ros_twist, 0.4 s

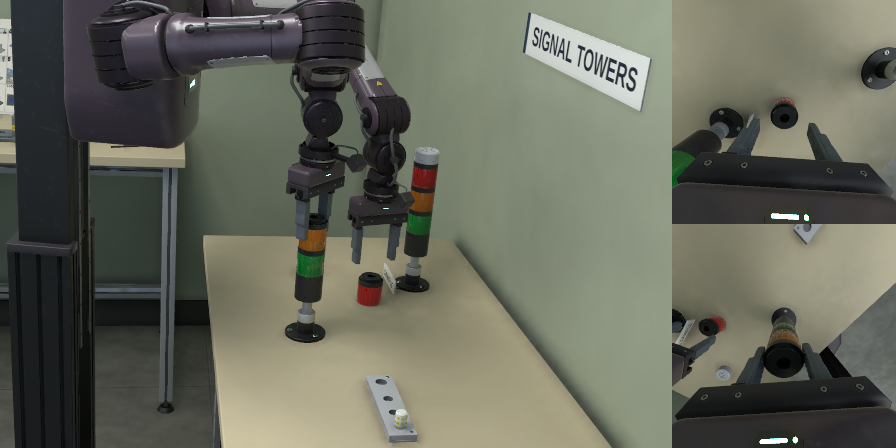R 358 -13 968, 0 0 -100, -56 -83 0, 51. L 481 151 861, 0 -1 -100, -90 -44 0, 68. Base. Camera 382 -1548 1538, 1 94 -34, 100 2 8

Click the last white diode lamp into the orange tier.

right_twist: {linear: {x: 0.000, y: -0.001, z: 0.007}, angular: {x: 0.00, y: 0.00, z: -0.03}}
right_gripper: {position: 0.064}
left_twist: {linear: {x: 0.000, y: 0.000, z: 0.000}, angular: {x: 0.00, y: 0.00, z: 0.00}}
left_gripper: {position: 0.068}
cmd_vel: {linear: {x: 0.000, y: 0.000}, angular: {z: 0.000}}
